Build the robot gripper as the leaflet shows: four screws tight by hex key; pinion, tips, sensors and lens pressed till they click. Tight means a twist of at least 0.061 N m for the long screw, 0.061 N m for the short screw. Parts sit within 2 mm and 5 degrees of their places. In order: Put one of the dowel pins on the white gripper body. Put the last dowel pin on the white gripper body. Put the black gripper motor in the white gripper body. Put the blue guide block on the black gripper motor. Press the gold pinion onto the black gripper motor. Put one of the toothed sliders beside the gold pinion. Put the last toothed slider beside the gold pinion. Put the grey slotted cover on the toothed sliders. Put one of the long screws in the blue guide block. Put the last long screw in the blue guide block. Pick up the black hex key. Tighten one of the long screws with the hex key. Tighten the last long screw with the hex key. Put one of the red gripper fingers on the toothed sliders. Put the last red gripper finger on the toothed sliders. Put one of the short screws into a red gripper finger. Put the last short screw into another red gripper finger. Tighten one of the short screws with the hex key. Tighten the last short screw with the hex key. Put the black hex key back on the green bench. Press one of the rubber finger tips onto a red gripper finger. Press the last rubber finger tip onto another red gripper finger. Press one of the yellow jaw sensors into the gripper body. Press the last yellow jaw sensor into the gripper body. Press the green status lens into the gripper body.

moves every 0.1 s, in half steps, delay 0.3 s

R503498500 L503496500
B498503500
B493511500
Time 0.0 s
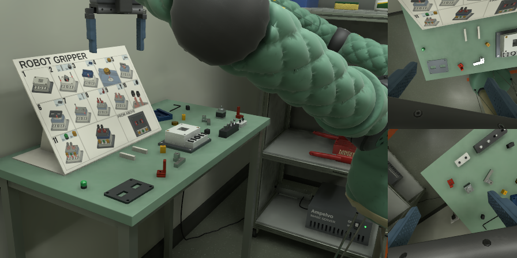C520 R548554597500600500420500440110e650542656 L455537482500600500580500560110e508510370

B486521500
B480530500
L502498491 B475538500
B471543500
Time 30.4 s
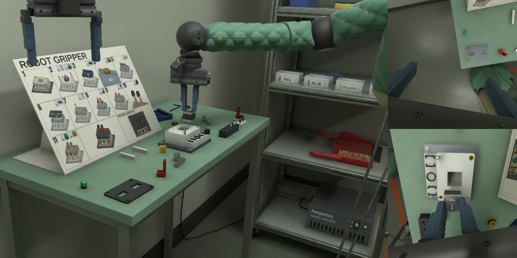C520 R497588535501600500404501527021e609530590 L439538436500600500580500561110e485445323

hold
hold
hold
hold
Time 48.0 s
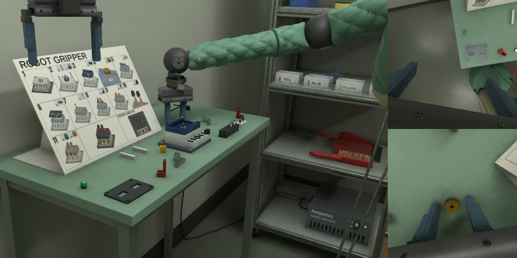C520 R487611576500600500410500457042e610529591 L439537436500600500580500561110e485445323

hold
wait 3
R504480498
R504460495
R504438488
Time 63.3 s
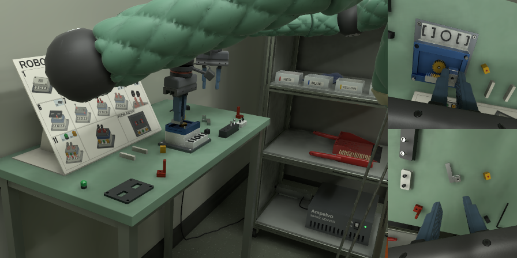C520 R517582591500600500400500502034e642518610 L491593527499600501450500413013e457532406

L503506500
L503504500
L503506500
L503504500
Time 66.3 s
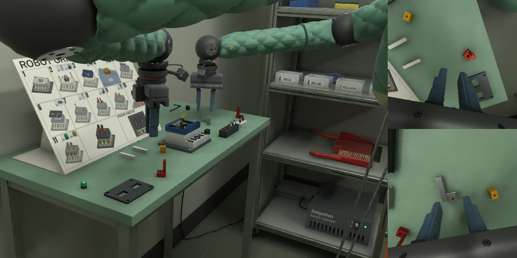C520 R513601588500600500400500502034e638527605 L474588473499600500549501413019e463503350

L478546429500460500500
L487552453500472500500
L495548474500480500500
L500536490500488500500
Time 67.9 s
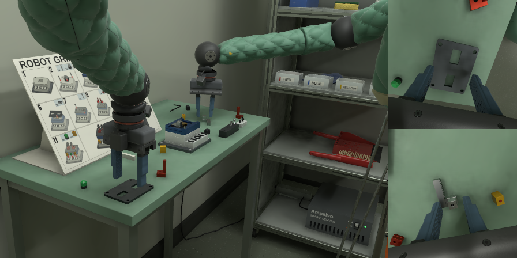C520 R512609588500600500400500502034e637530604 L466605450500600500585500447083e468491338

hold
hold
hold
R503496500500500500466
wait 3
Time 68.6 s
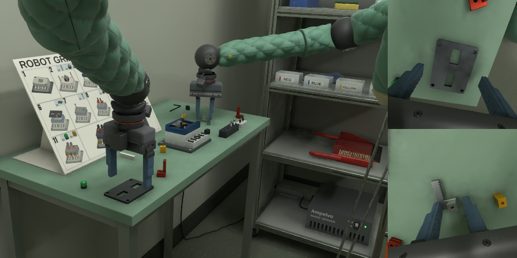C520 R512609588500600500400500502034e637530604 L466605450500600500585500447090e468491338

hold
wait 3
R504482498
R502464497500502500500
R498442489500508500500
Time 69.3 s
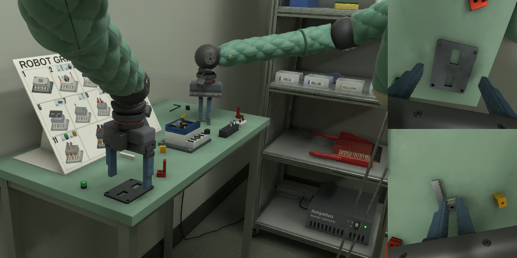C520 R512609588500600500400500502014e637530604 L466605450500600500585500447090e468491338

R494430475500514500500
R487426450500518500500
R481434426500524500500
R475454409500528500500
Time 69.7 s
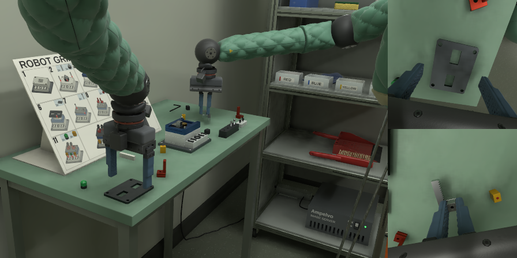C520 R512600587500600500400500506014e636526605 L466605450500600500585500447090e468490338

R472470400500528500500e441520469
R470484393500528500500
R472494397500528500500
R474498401500526500500
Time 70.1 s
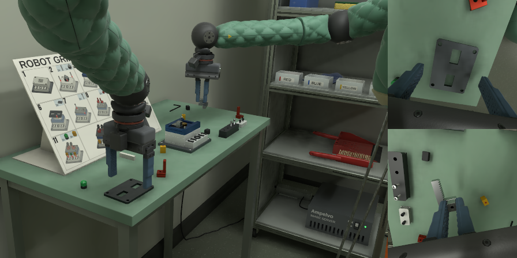C520 R506588567500600500404500527014e628526602 L466605450500600500585500447090e468491338

R477498413499520502500
R481500428499514502500
R486504442500510500500
R492512467500506500500
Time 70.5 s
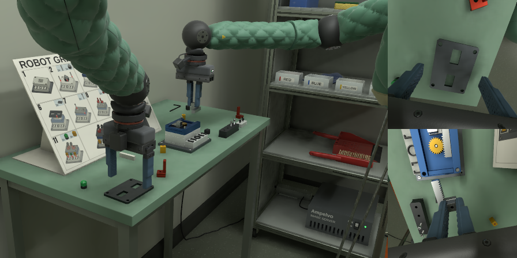C520 R501588549500600501410500543014e617530595 L466605450500600500585500447090e468491338

R499516484
hold
R503500500
hold
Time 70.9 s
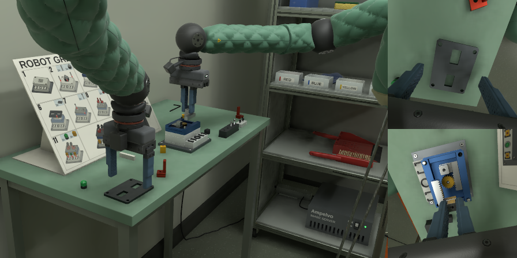C520 R497590538500600500413500549014e613533591 L466605450500600500585500447090e468491338

hold
hold
R501496498
hold
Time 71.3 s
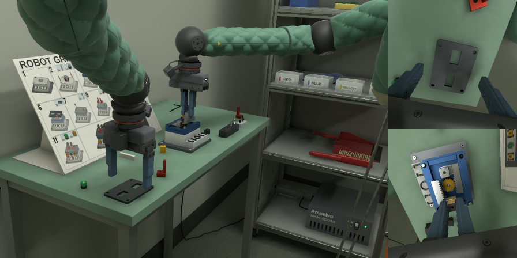C520 R497591538500600500413500549014e613533591 L466605450500600500585500447090e468491338

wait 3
R504498498
R504502498
R503506500
R503506500
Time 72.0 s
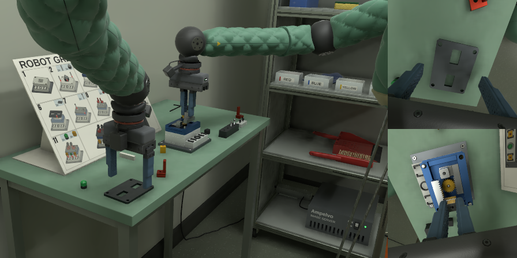C520 R497591538500600500413500549014e613533591 L466605450500600500585500447090e468491338

R503506500
R503504500
R503504500
R503506500
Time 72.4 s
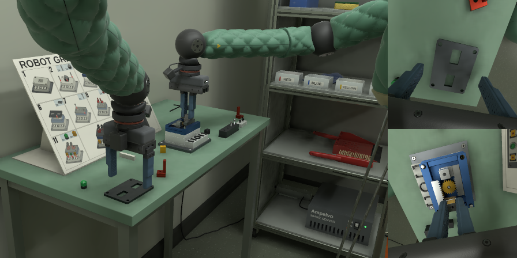C520 R497593538500600500413500549014e613534590 L466605450500600500585500447090e468491338

R503506500
R503504500
hold
hold
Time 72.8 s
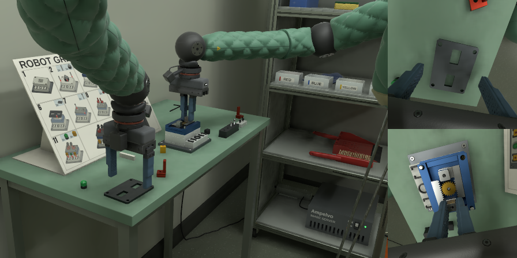C520 R497595538500600500413500549014e613535590 L466605450500600500585500447090e468491338

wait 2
L503510500
L503524500
L501526498
L500520500
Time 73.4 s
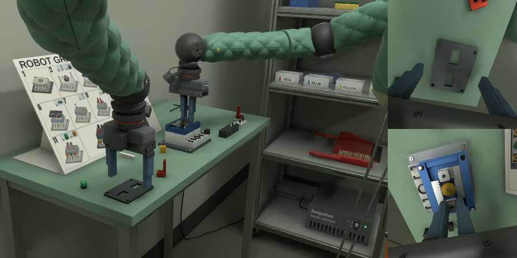C520 R497596538500600500413500549014e613535590 L466607450500600500585500447090e468491338

L503510500
hold
L503496500
hold
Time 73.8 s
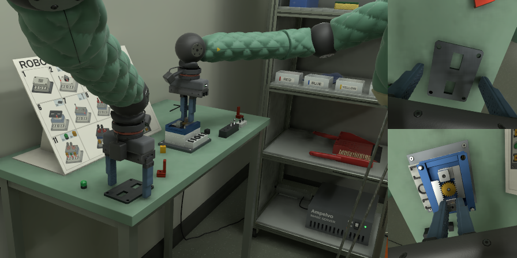C520 R497596538500600500413500549014e613535590 L466611450500600500585500447090e467494340

L503498500500500500460
L503498500500500500460
L503496500500500500460
L503496500499500502460
L503496500499500502490
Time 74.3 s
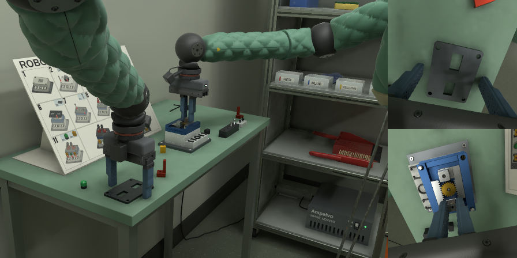C520 R497596538500600500413500549014e613535590 L466611450500600500585500447069e467494340

L502496501502500501490
L502496501502500501490
hold
hold
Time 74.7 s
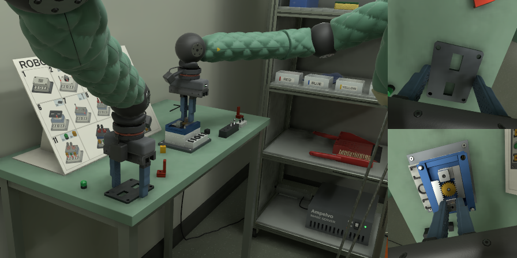C520 R497596538500600500413500549014e613535590 L466611450499600500585500447069e467494340

L501496498
hold
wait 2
R503498500500500500510
R503498500500500500508
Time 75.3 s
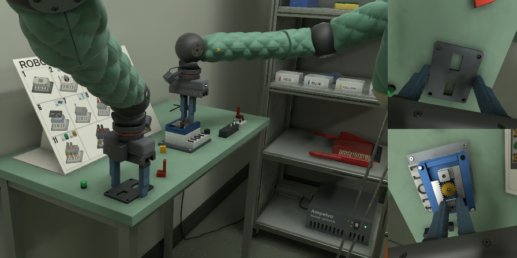C520 R497596538500600500413500549014e613535590 L466611450499600500585501447069e467494339

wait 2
R503492500 L504486501
R503484500 L504470501
R503476500 L506448509500498500500
R503470500 L511430526
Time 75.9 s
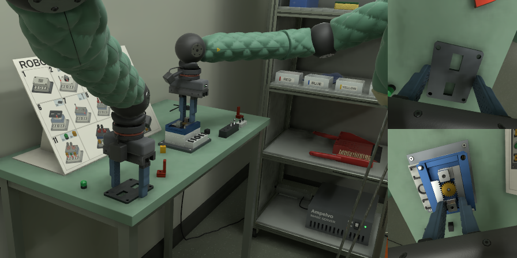C520 R497596538500600500413500549022e613535590 L466611450499600500585501447069e468494339

R508460503 L521424548
R517450510 L528430573
R539448524 L537442595e472566564
R566456542e555490533 L538458606500498500500
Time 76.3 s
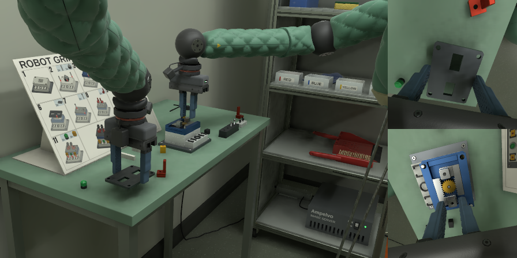C520 R498591538500600500413500549022e613532591 L467600454499600500585501448069e467492340

R585468556 L541470613
R593480559 L543484609500498500500
R596488559 L542490611500498500500
R597494560 L542494611
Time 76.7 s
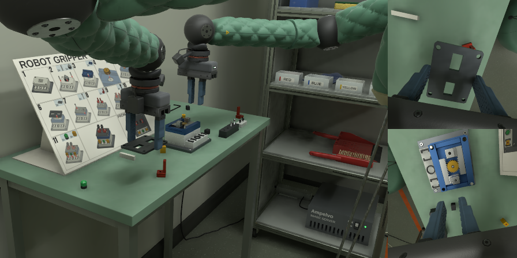C520 R510581546500600500413499549022e626529600 L475588478500600500586500449069e461507355

R593498559 L540496610
R587498557500502500500 L542498611502498501500
R574498548 L540498607e500558624
R563500539 L538496603e502546618
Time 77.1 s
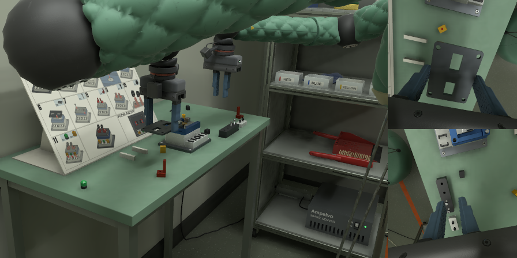C520 R528580558499600500413499549022e648526608 L483587499500600500586500449069e458525379

R548504529 L535498591
R531508516 L528502573500498500500
R518508506 L520508550
L512514527
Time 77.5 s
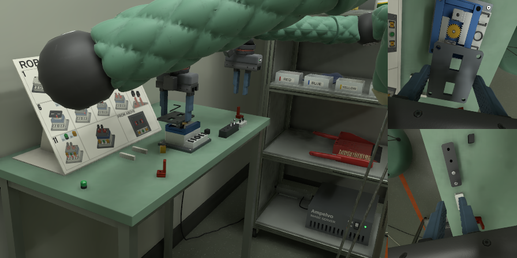C520 R543580569499600500413499550022e663525612 L491587523500600500587500450069e458536403

R503498500 L506514509
hold
hold
hold
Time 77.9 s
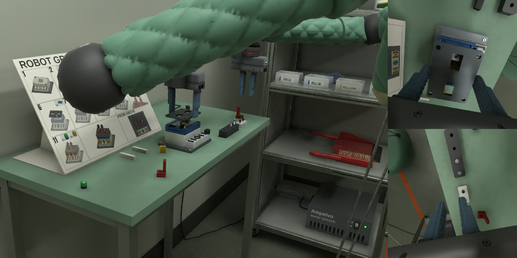C520 R546582570499600500413499550022e665525612 L494590532500600500587500451069e460539411

R504498501500500500507
hold
hold
hold
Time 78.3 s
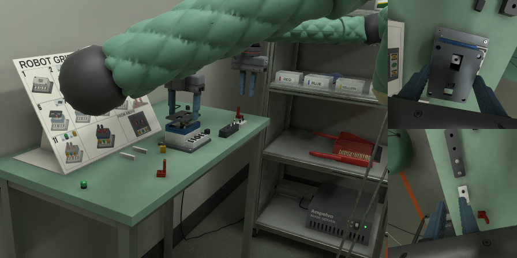C520 R546582570500600500413500550022e666525612 L494591532500600500587500451069e460539411

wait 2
L503498500
L504500498500502500500
L504502498
L503504500
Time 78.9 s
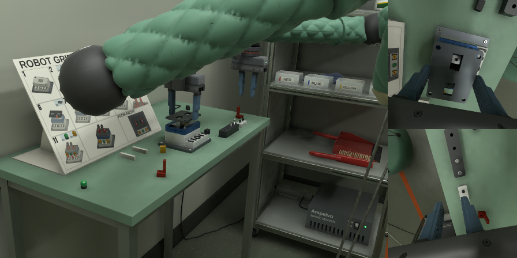C520 R546582570500600500413500550029e665525612 L494591532500600500587500451069e460540411

L503506500
L503506500
L503506500
L503510500
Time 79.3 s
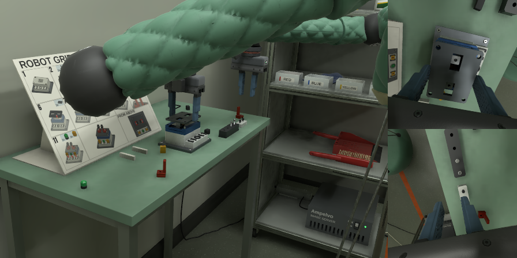C520 R546582570500600500413500550029e665525612 L494593532500600500587500450069e460540411

L503496500
hold
L500498500
hold
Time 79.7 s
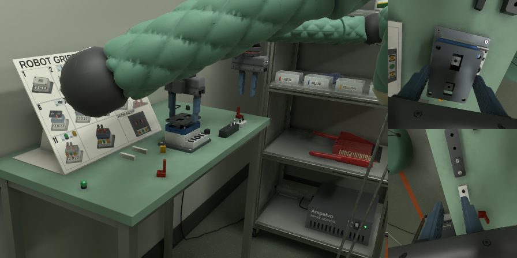C520 R546582570500600500413500550029e665525612 L494593532499600500587501450069e460540411

hold
hold
hold
hold
